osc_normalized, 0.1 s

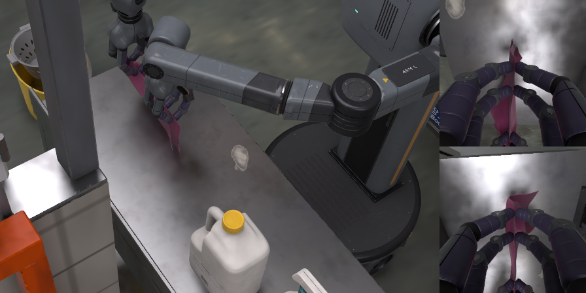R 644 -318 986, -1 0 -100, -100 3 1, 0, tips 22 -5 177, 22 13 175, -22 11 177, -22 -6 176. L 648 -140 987, 0 0 -100, 100 -2 0, 0, tips 21 10 176, 22 -8 175, -22 -10 176, -22 8 176. Camera 1271 787 2453, -37 -43 -82, -82 58 7

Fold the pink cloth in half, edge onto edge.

[0.029, -0.001, 0.008, 0.000, -0.039, 0.007, 1.00, 0.000, 0.000, 0.000, 0.000, 0.000, 0.000, 0.000, 0.000, 0.000, 0.000, 0.000, 0.000, 0.031, -0.001, 0.009, 0.004, -0.035, -0.007, 1.00, 0.000, 0.000, 0.000, 0.000, 0.000, 0.000, 0.000, 0.000, 0.000, 0.000, 0.000, 0.000]
